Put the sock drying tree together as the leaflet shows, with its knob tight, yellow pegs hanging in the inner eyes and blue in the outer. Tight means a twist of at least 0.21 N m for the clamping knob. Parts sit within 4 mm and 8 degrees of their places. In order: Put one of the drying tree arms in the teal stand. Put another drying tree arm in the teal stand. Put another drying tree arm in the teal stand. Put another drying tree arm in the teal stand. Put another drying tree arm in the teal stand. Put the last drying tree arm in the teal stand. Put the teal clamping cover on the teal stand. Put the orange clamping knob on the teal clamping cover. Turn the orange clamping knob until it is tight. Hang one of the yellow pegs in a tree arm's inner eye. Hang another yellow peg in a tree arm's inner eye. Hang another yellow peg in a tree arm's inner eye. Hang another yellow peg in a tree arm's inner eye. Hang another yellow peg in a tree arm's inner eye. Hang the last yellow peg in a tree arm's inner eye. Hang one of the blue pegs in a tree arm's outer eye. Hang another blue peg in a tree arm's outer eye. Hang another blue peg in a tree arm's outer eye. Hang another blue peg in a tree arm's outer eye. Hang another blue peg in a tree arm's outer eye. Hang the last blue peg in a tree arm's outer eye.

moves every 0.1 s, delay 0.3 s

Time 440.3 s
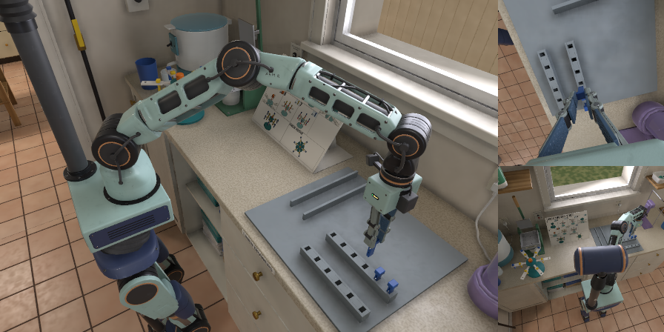C539 R572655381501600499587499549019e496571423

R469486534500498501500
R467493536500497501500e469473526
R467497536500496501500e469476523
R467498536500495501500
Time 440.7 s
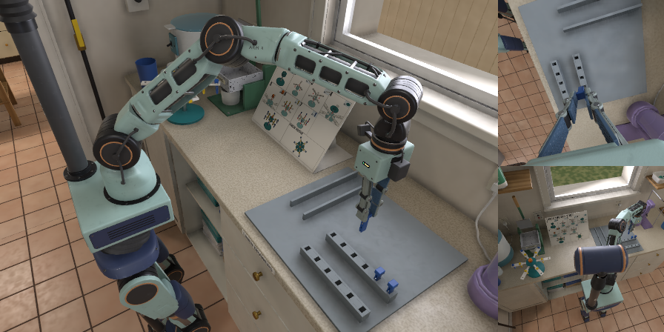C539 R564640389502600499587499550019e486559430

R467498537500495501500
R467498537500495501500
R467498537501494501500
R466498536501494501500
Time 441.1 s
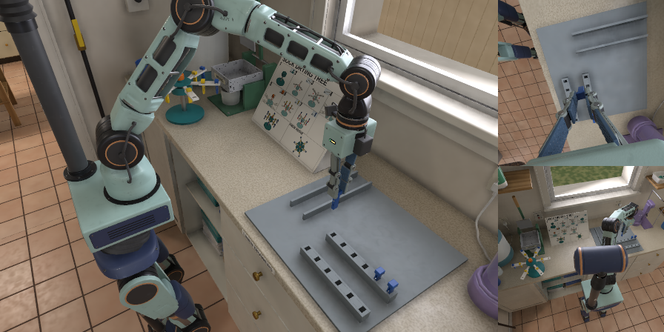C539 R550638405502600499584499555019e471547440

R467498535500494501500
R467498536500494501500
R467497536500493501500
R467497536500493501500
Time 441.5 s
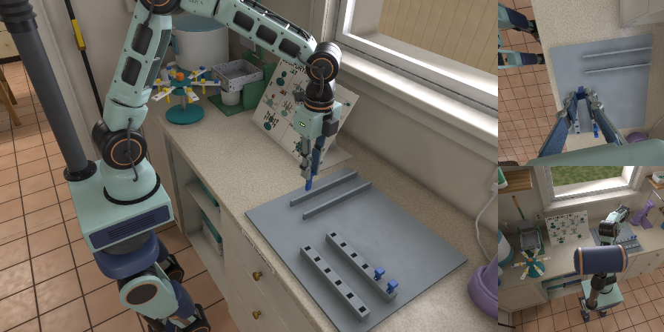C539 R536637421502600500579499562019e455538442

R468498536501493501500
R467498537501493501500
R466497536500493501500
R466497536500493501500
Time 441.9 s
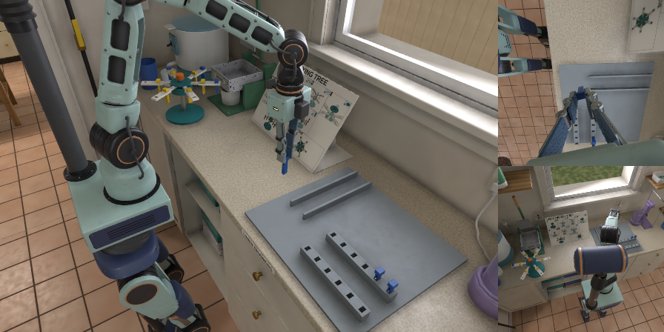C539 R521636437502600499572499570019e440532439

R467497537501493501500
R468498536501493501500
R468498536500493501500
R467498536500492501500
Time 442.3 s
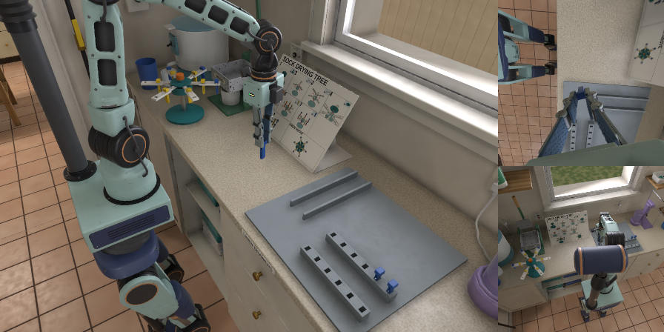C539 R507635454502600499564500577019e429530431

R467498536501492501500
R467498537501492501500
R467498537501493501500
R468498536501493501500
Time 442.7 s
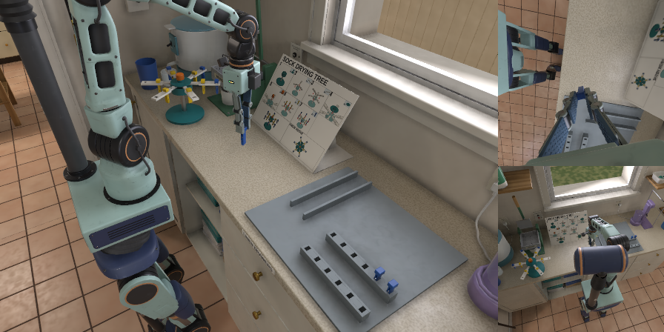C539 R493634470501600499555500584019e425529427

R468498535501492501500
R468498535500492500500
R467498536500493500500
R467498537501493501500
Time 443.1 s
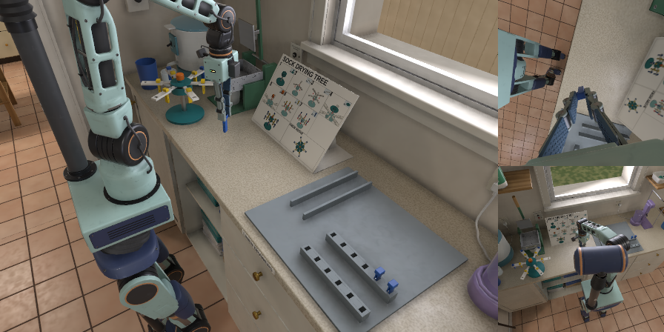C539 R478633487501600500545500589019e424529427

R467498536501493501500
R467498537501493501500
R468498536501493500500
R468498536500493500500
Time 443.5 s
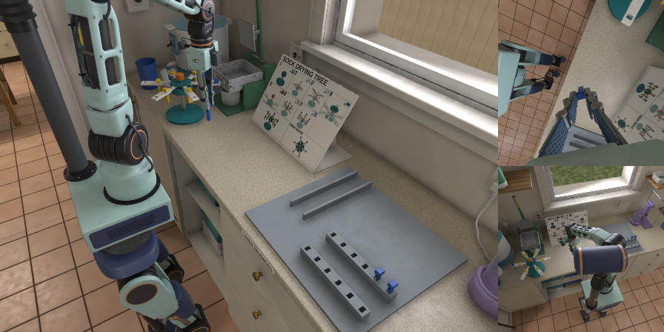C539 R464632503501600500534500594019e424529433

R467498537500493501500
R468499536501494501500e494505525
R469498536501494500500
R467497537501494500500
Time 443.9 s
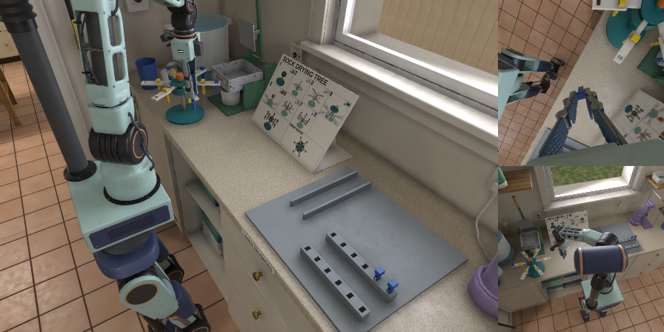C539 R450631519501600499524500597019e423531442

R468497536501495500500
R467497536501495501500
R467498536501495501500
R467498537501495500500
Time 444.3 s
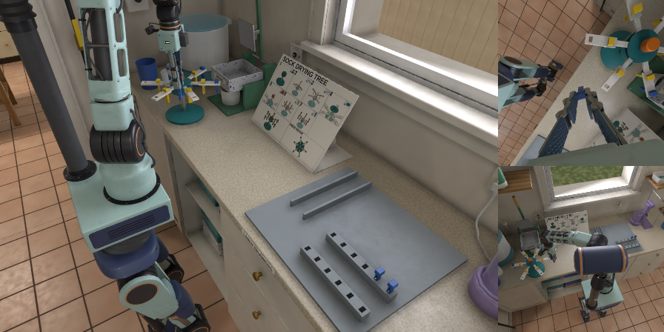C539 R436630535501600500515500599019e421533454

R467498537501495500500
R466499537501496500500
R468499536
R469498535
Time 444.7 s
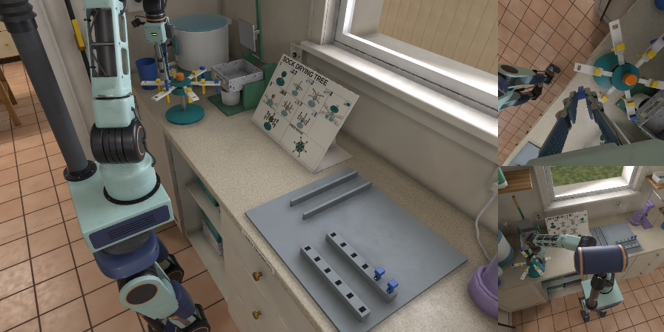C539 R422629552501600500507500600019e418539467

R470498533
R471499531
R474500528
R477501525
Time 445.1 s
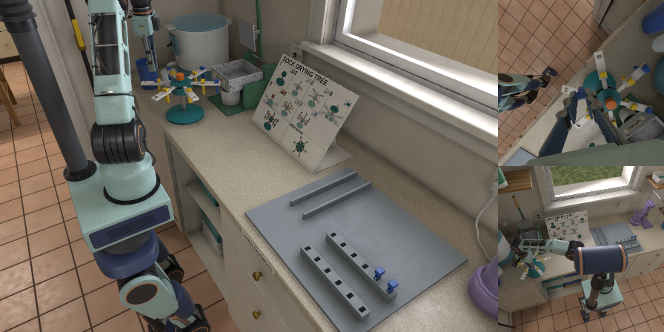C539 R407628568501600500504500600019e413548481

R483506520
R487512514
R492513508
R497511504
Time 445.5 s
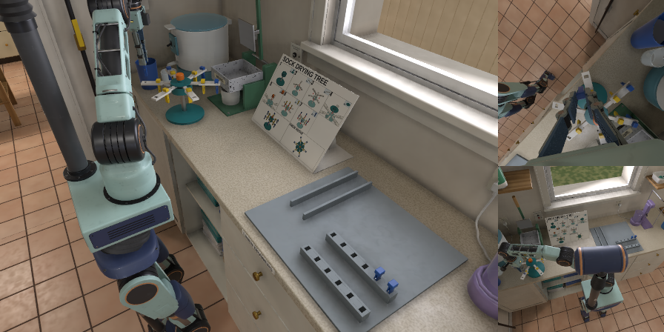C539 R396628580501600500504500600019e408561494

R500507502
R500505501
hold
R500501500
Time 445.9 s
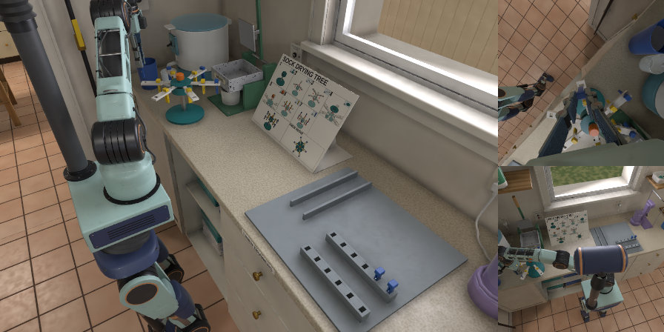C539 R392633585501600501504499600019e406567498

hold
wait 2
R501503500
R501506500
R501506500
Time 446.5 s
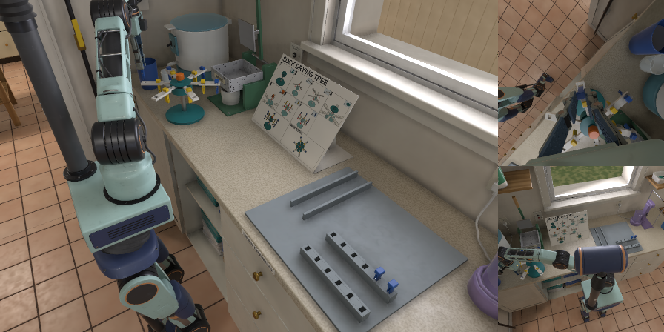C539 R392635585501600501504499600019e406567498

R500504500
R500502500
R500502500
R500501500
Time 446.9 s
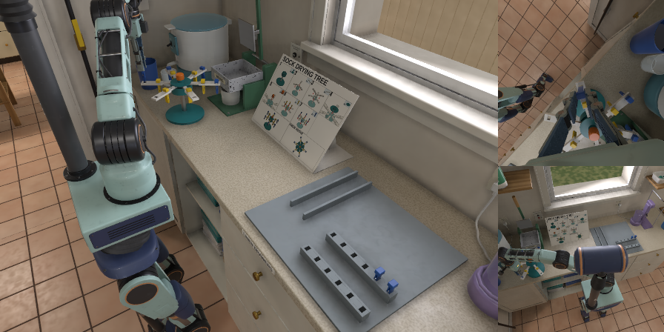C539 R393637585501600501504499600019e406567498

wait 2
R500501500
R500502500
R500503500
R500503500
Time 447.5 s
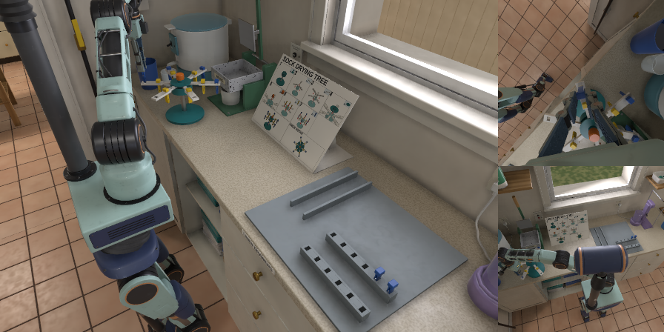C539 R392637585501600501504499600019e406567498

R500503500
R500503500
R500502500
hold
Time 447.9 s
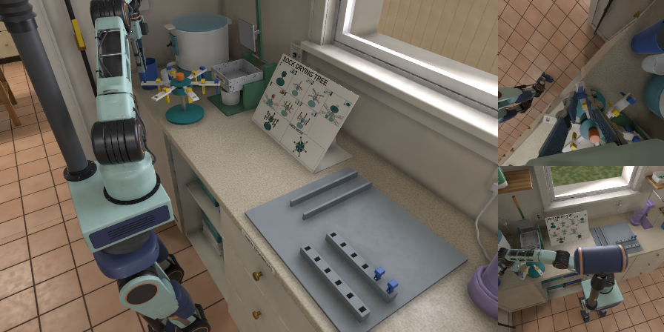C539 R392638585501600501504499600019e406567498

hold
R500501500
R500502500
R500503500
R501503500
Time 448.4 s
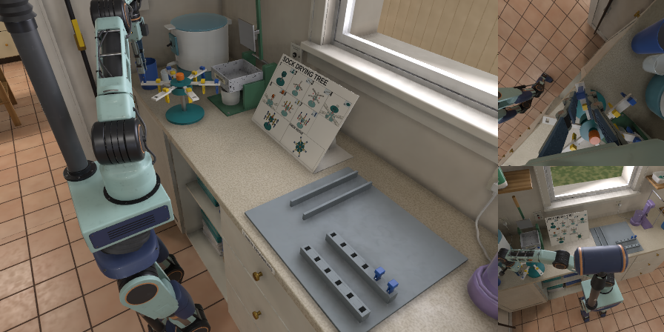C539 R392639585501600501504499600019e406567498

R500503499
hold
R500500500
hold
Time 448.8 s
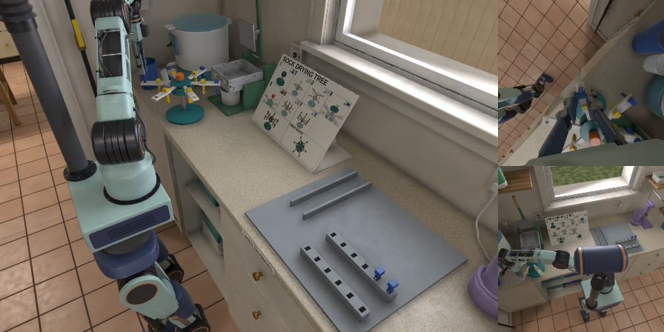C539 R393640585501600501504499600019e406567498

hold
hold
R500503500
R500507500
R500509500
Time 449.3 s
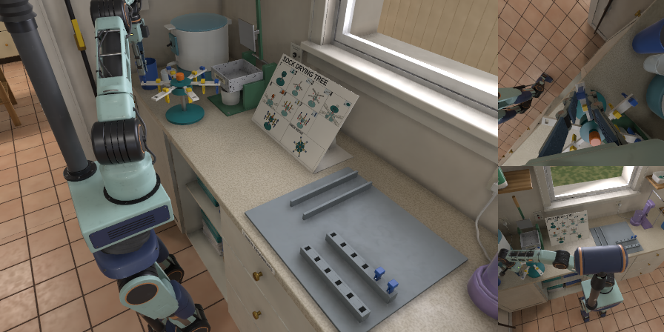C539 R393641585501600501504499600019e406567498

R500510501
R500511501
R500511500
R500508500
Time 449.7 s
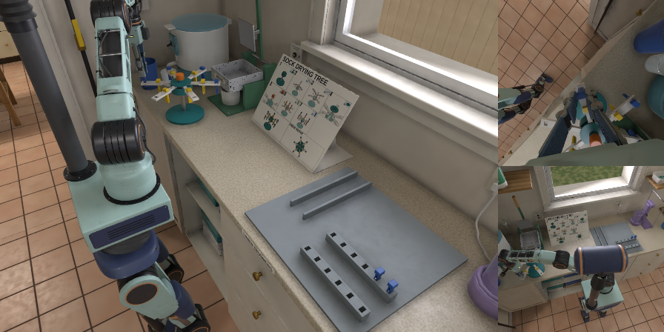C539 R393643585501600501504499600019e406567498

R500506500500499500500
R500506500
R500505500
hold
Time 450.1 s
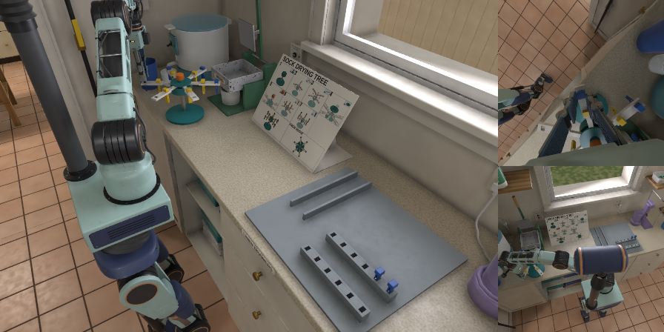C539 R393648585501600501504499600019e406568499

R500501500
hold
hold
hold
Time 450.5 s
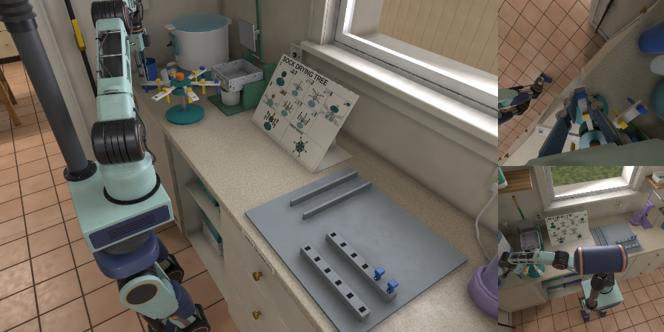C539 R393650585501600501503499600019e406569499

R500500500500500500517
hold
hold
hold
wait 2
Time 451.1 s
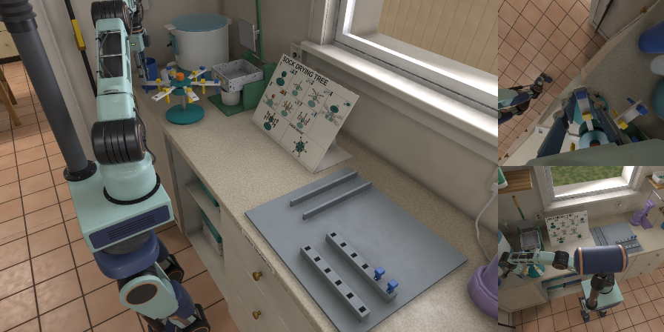C539 R393650585501600501503499600033e406569499

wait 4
R500492500
R501483499
R502475498
R504472497
R512475487
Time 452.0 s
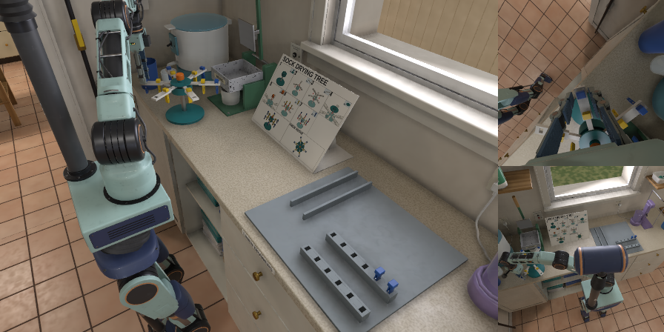C539 R393649585501600500503499600036e406568499

R521481477
R528490468500502500500
R531499464499503500500
R533503463499504500500
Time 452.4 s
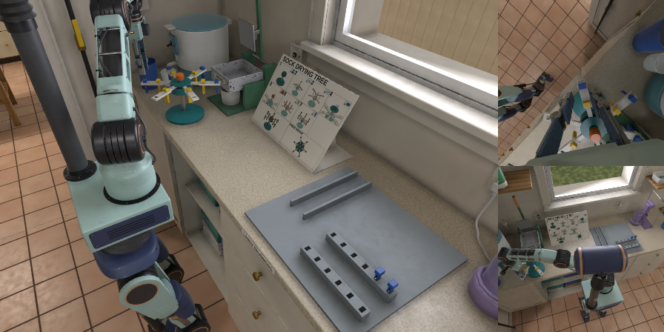C539 R395638582501600501503499600036e407563495

R533503463499504500500
R533502462499505500500
R532503463500506500500
R533503463500506500500
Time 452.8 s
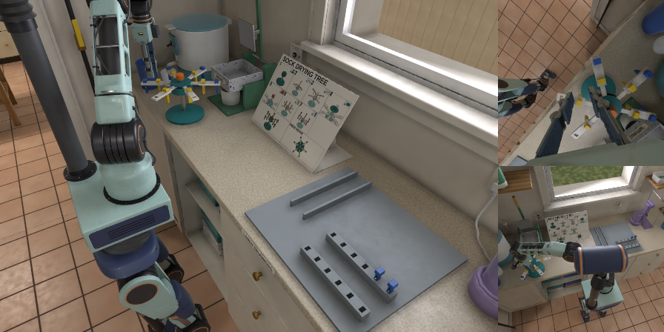C539 R408636567501600501507499600036e413548481

R532503463499506499500
R532503464499506499500
R533503464499506500500
R533503464499506500500
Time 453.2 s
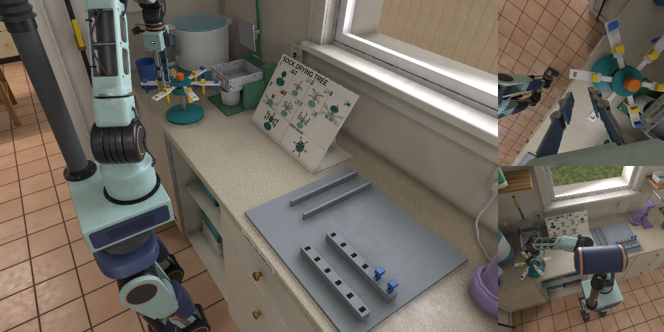C539 R422637550500600501515499599036e418539467

R533503464499507500500
R533503463499508499500
R533502463499508499500
R533503463499507500500
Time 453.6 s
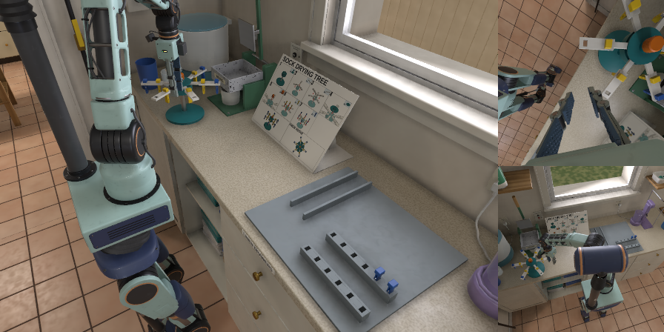C539 R437639534500600501524499597036e422534455

R534504463499507500500
R533503463499508500500
R533503463499508500500
R533504463499508499500
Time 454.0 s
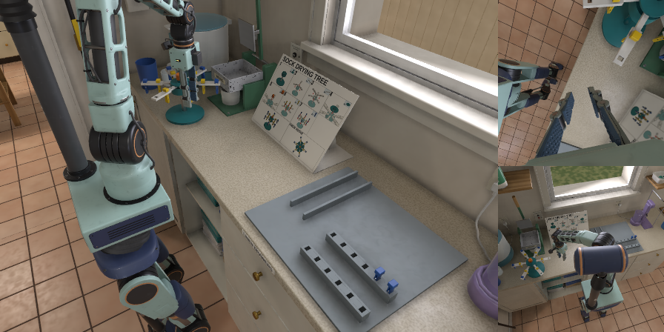C539 R451640517501600501535499594036e424531444

R533504463499508499500
R532503463499508499500
R533503462500508500500
R532504462500508500500
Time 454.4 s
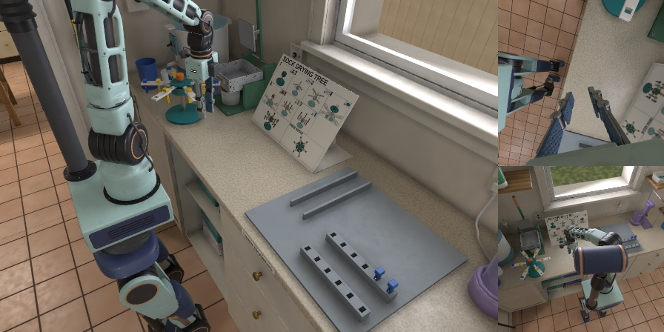C539 R466642501500600500546500589036e425530436

R532503464499508499500
R533503464499508499500
R533503464499507500500
R534503463499507500500
